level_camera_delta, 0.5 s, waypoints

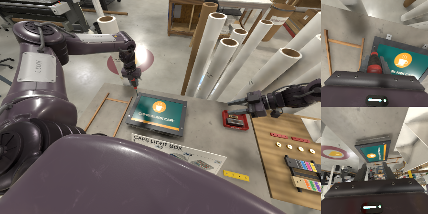R 350 453 283, -67 71 22, -31 -1 -95, 47. L -181 541 536, -1 100 0, 100 1 -9, 29. Base. Head 23 57. Camera 1629, 0 84 54, 100 0 0

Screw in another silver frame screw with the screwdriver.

R500500500 L500502499499618499472 B500500500
